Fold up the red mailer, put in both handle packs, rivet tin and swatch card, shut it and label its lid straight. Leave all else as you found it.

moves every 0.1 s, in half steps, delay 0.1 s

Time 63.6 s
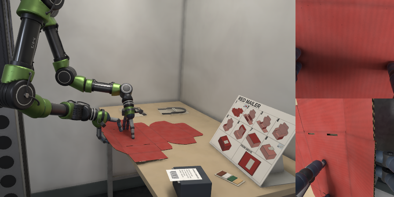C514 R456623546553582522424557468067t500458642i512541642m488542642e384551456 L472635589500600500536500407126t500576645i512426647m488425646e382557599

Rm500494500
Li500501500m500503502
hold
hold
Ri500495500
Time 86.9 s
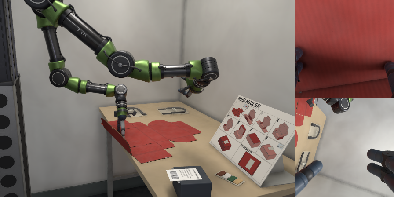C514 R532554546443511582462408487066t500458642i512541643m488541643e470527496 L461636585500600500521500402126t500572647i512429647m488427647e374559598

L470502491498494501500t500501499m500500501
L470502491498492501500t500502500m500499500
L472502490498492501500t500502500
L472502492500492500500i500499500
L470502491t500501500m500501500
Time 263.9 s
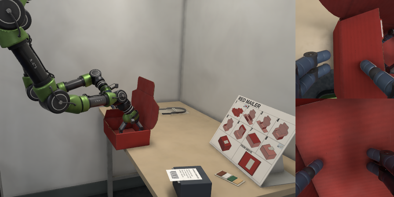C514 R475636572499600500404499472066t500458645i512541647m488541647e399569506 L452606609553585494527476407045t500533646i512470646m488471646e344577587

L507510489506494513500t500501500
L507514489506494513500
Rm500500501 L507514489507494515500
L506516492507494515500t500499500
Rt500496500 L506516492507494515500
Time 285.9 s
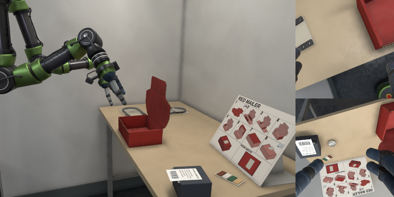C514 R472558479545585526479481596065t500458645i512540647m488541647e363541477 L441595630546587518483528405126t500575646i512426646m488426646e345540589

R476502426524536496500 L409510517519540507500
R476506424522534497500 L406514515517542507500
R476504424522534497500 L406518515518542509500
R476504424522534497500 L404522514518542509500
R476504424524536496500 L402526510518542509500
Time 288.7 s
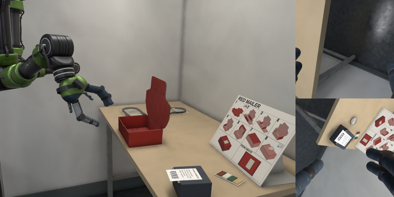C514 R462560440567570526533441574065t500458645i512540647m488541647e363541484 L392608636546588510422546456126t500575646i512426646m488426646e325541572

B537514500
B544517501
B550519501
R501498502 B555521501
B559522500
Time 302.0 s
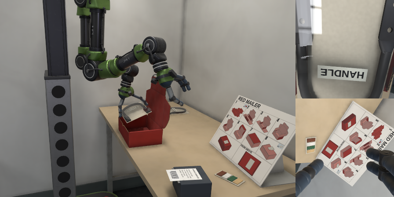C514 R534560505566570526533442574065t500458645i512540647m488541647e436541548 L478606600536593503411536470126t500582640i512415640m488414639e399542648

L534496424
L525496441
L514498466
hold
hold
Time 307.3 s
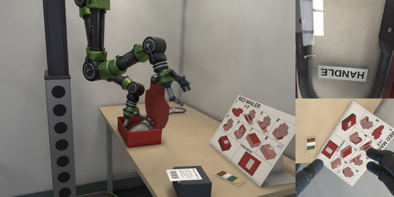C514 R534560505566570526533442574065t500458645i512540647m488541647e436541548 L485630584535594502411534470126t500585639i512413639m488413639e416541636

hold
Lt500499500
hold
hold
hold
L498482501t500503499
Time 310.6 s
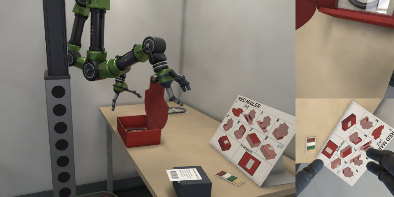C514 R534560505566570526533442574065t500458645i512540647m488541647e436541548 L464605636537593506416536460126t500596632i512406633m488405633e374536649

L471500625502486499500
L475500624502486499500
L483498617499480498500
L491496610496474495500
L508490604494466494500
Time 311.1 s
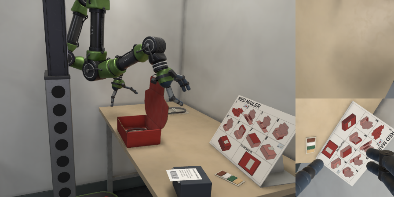C514 R534560505566570526533442574065t500458645i512540647m488541647e436541548 L459605661537592509420537452126t500596632i512406633m488405633e373535632

L527486598489460493500
L548478598487458492500
L562472596487456492500
L576468593487458492500
L584466586487458492500
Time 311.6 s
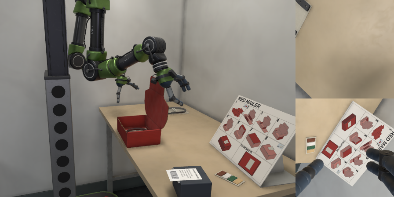C514 R534560505566570526533442574065t500458645i512540647m488541647e436541548 L466601683539591512441535427126t500596632i512406633m488405633e392540634

L595462579486458490500
L598460569487458492500
L600456556486458494500
L600454543484458497500
L604450536481460500500
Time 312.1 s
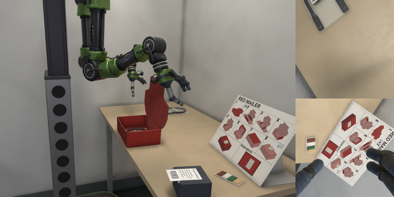C514 R534560505566570526533442574065t500458645i512540647m488541647e436541548 L486594698539591515468529410126t500596632i512406633m488405633e408542649

L605446533480460504500
L610442534481460506500
L611442532481460506500
L613442531481462506500
L612444529481462506500
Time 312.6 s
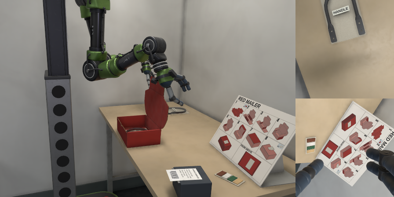C514 R534560505566570526533442574065t500458645i512540647m488541647e435541548 L509583705532594513495516401126t500596632i512406633m488405633e427537663

L615446530482468510500
L615450530483472512500
L617452530483478514500
L612456529486480515500
L596462524489486512500
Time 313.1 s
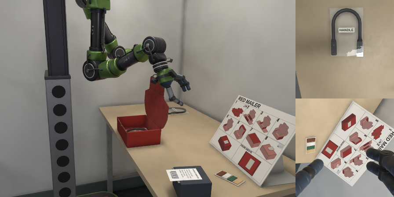C514 R534560505566570526533442574065t500458645i512540647m488541647e435541548 L533573712521597507515504401126t500596632i512406633m488405633e450523677

L571472517492490509500
L540482508495494504500
hold
hold
hold
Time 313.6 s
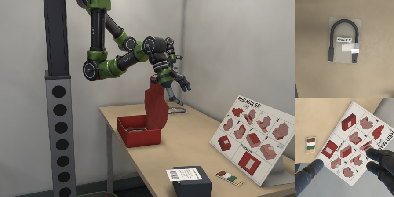C514 R534560505566570526533442574065t500458645i512540647m488541647e435541548 L545569714515599503521500402126t500596632i512406633m488405633e460514682

L498498501500500500500
hold
hold
hold
R497502499 L497500499
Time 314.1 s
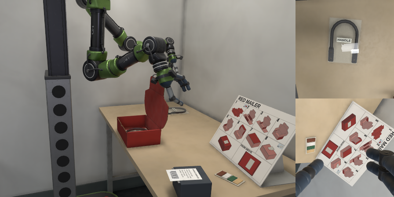C514 R534560505566570526533442574065t500458645i512540647m488541647e435541548 L545569715515599503521500402126t500596632i512406633m488405633e460514682

R497508499e502510499 L497508497e502508499
R497520499e502522499 L497520497e502520499
R497532499e501536497 L497532499e503534501
R498544501e502546499 L498544501e503544501
R498556501e500552500 L498554501e503550501
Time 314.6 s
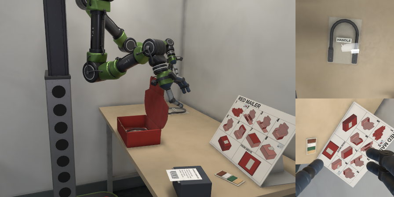C514 R534564505566570526533442574065t500458645i512540647m488541647e435546548 L545573714515599503521500402126t500596632i512406633m488405633e460518682

R498566501e496554501 L497566499e503552501
R497564499e498554501 L497562499e503552501
R497560499e500554500 L497558499e503552501
R497554499e502554499 L497552499e503552501
R497554499e502554499 L497554499e503552501
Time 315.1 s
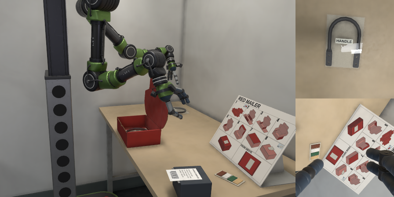C514 R534576505566570526533442574065t500458645i512540647m488541647e435555548 L545584714515599503521500402126t500596632i512406633m488405633e460527682

R497552499e502554499 L497552499e503552501
R497552499e502554499 L497552499e503552501
R497550499e501554497 L497550499e503552501
R497552499e502554499 L497552499e503552501
R497552499e501554497 L497550499e503552501
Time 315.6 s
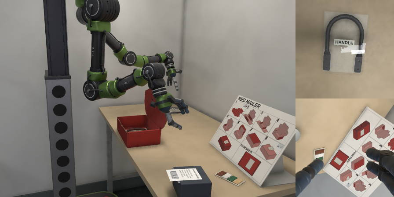C514 R534587505566570526533442574065t500458645i512540647m488541647e435566549 L545596714515599503521500402126t500596632i512406633m488405633e460539682

R499554498e501554497 L498552501e503552501
R500554500e501554497 L498552501e503552501
R500554500e501554497 L498552501e503552501
R498552501e502554499 L499550498e503552501
R497552499e502554499 L499552498e503552501
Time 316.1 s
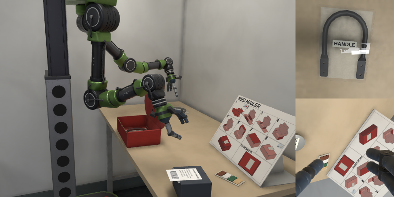C514 R534598505566570526533442574065t500458645i512540647m488541647e435577548 L545607714515599503521500402126t500596632i512406633m488405633e460550682

R497552499e502554499 L499552498e503552501
R497552499e502554499 L497552499e503552501
R497554499e502554499 L497552499e503552501
R497550499e502554499 L497550499e503552501
R497544499e503554497 L497544499e503552501
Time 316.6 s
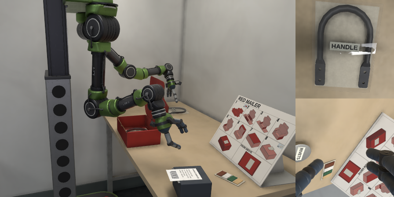C514 R534609505566570526533442574065t500458645i512540647m488541647e435588548 L545618714515599503521500402126t500596632i512406633m488405633e460561682

R498532501e505546496 L498532501e503544501
hold
hold
L497500499
hold
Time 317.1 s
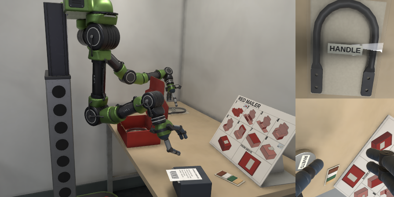C514 R534615505566570526533442574065t500458645i512540647m488541647e435597548 L545624714515599503521500402126t500596632i512406633m488405633e460569682

hold
hold
L498508501
L500516500501500502500
L500526500
L502532499499500504500
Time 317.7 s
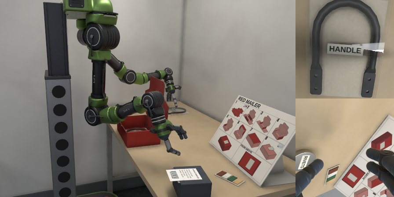C514 R534615505566570526533442574065t500458645i512540647m488541647e435596548 L545626714515599503521500402126t500596632i512406633m488405633e461568682

L500538500499500504500
L500540500499500504500
L500540500499500504500
L500540500
L500532500501500502500
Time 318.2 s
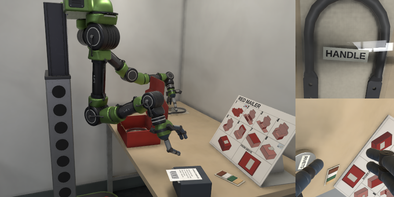C514 R534615505566570526533442574065t500458645i512540647m488541647e435596548 L546635715511599502521500402126t500596632i512406633m488405633e464565684

L500524500501500502500
L500514500
hold
hold
hold
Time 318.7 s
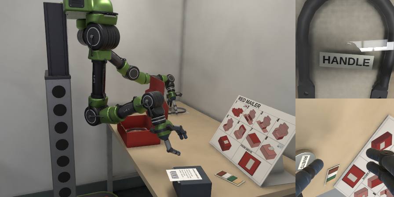C514 R534615505566570526533442574065t500458645i512540647m488541647e435596548 L546638715510599503521500402126t500596632i512406633m488405633e466563685

hold
hold
R499500498
L497498497
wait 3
Lt500496502i500505503m500505503
Lt500496503i500505504
Lt500495504i500505504m500505504
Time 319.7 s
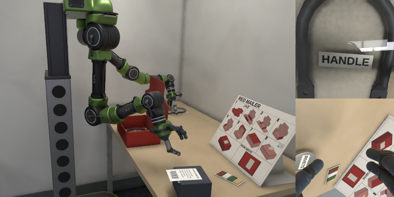C514 R534616505566570526533442574065t500458645i512540647m488541647e435597548 L546638715510599503521500402126t500594633i512407634m488407634e465563685

Lt500495504i500505504m500506504
Lt500494504i500507505m500505504
Lt500494504i500507504m500506504
Lt500499500i500507504m500505503
Lt500494503
Lt500481509i500515507m500514506
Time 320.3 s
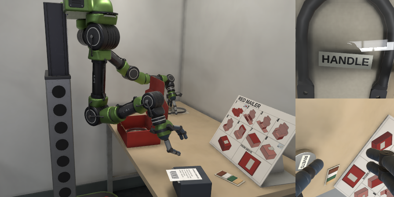C514 R534616505566570526533442574065t500458645i512540647m488541647e435596548 L546638715510599503521500402126t500589637i512415640m488414640e465563685

Lt500467512i500525509m500523509
Lt500464511i500528509m500526509
Lt500464511i500529509m500526509
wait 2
L497496499
L497492499
L498484501
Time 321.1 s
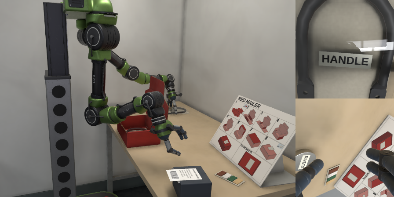C514 R534616505566570526533442574065t500458645i512540647m488541647e435597548 L546638714510599502521500402126t500585639i512416640m488416640e465563685

L498478501
L498472501
L497474499
L497476499
L497482497
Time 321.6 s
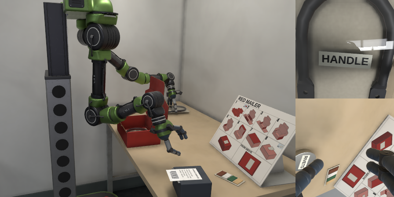C514 R534616505566570526533442574065t500458645i512540647m488541647e435597548 L546634715510599503521500402126t500585639i512416640m488416640e464564684

hold
hold
hold
hold
R497496499 L498496501
R497490499e500492500 L498488501e505486503
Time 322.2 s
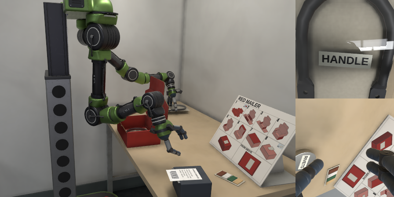C514 R534616505566570526533442574065t500458645i512540647m488541647e435597548 L546632714510599503521500402126t500585639i512416640m488416640e464565684

R497478499e500480500 L497476499e505474503
R498466501e500466500 L499464498t500466511i500530510e504460501
R497454499e502454499 L497452499e503450501
R497442499e503448497 L497440499e503444501
R497432499e505446496 L497428499e503442501
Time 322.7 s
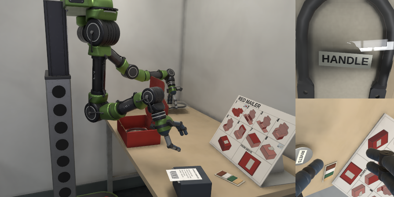C514 R534610505566570526533442574065t500458645i512540647m488541647e435592548 L546626715510599503521500402126t500585639i512416641m488416640e464560684

R498434501e505446496 L497432499e503442501
R500438500e503446497 L497438499e503442501
R499444498e501446497 L497444499e503442501
R499444498e502446499 L497444499e503440501
R497444499e502444499 L497442499e503440501
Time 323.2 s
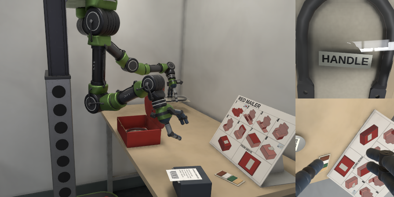C514 R534596505566570526533442574065t500458645i512540647m488541647e436578548 L546612715510599503521500402126t500585639i512416641m488416640e464547684

R497442499e502444499 L497440499e503440501
R497442499e502444499 L497440499e503440501
R497444499e500444500 L497442499e503440503
R498444501e500444500 L497442499e503440503
R498444501e500444500 L497442499e505440503
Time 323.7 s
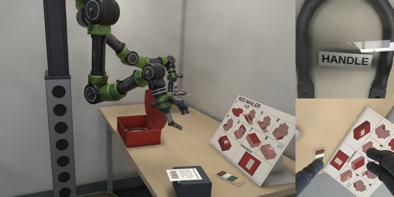C514 R534585505566570526533442574065t500458645i512540647m488541647e436569548 L546602714510599503521500402126t500585639i512416641m488416640e464537684

R498444501e500444500 L497442499e505440503
R497442499e502444499 L497440499e503440501
R497444499e502444499 L497442499e505438503
R497442499e502444499 L497440499e503438503
R497442499e502444499 L497442499e505438503
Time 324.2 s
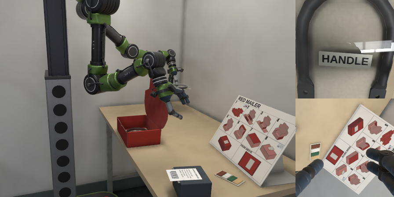C514 R534573505566570526533442574065t500458645i512540647m488541647e436557548 L546590714510599503521500402126t500585639i512416641m488416640e464526684

R497442499e502444499 L497440499e503440503
R497444499e502444499 L497444499e503440503
R497452499e498444501 L497450499e505438503
R497462499e496450501 L497460499e505442503
R497474499e498464501 L497472499e505458503
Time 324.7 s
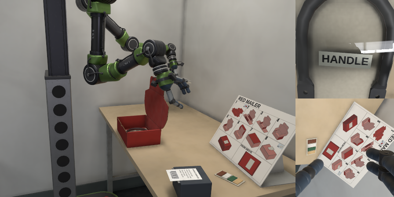C514 R534562505566570526533442574065t500458645i512540647m488541647e436543548 L546578715510599503521500402126t500585639i512416641m488416640e464512684

hold
hold
hold
L480506498500504500500
L461520498502510499500
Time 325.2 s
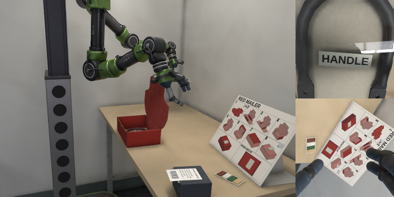C514 R534560505566570526533442574065t500458645i512540647m488541647e435541548 L546577714510599503521500402126t500585639i512416641m488416640e464510684

L436538495504516501500
L420548494506522500500
L409554491506526500500
L404554489506528500500
L403552485509528501500
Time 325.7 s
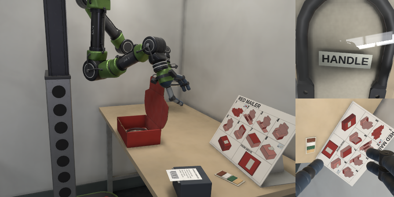C514 R534560505566570526533442574065t500458645i512540647m488541647e435541548 L532586714511599504508504400126t500585639i512416641m488416640e455519680

L403548481509530501500
L407546477510530499500
L409542477510532499500t500467511i500531510
L409540477512532498500
L410538476512532498500
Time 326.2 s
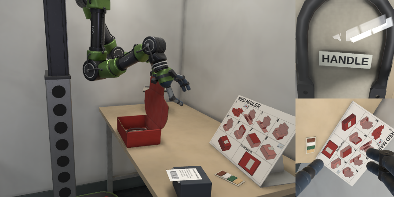C514 R534560505566570526533442574065t500458645i512540647m488541647e435541548 L511597710513599509484511402126t500585639i512416641m488416640e438532670

L410536476512532498500
L414532475510530497500
L416528474510530497500
L418526474510532497500
L419520476512532498500
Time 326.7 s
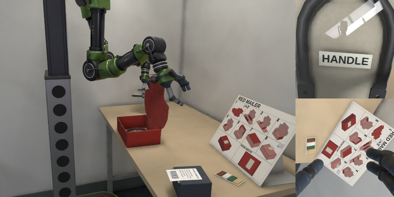C514 R534560505566570526533442574065t500458645i512540647m488541647e435541548 L494604705518597513463519409126t500585639i512416641m488416640e423539660

L421516475512532498500
L422510473510532497500
L423506468507532496500
L423504464507532496500
L423504457506532494500
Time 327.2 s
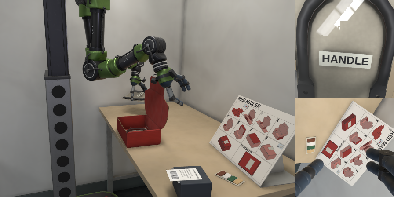C514 R534560505566570526533442574065t500458645i512540647m488541647e435541548 L479606700524596515445526420126t500585639i512416641m488416640e412541651

L426504452506532494500
L428504447504532494500
L434502446505534496500
L437502442505534496500
L446502442505534496500
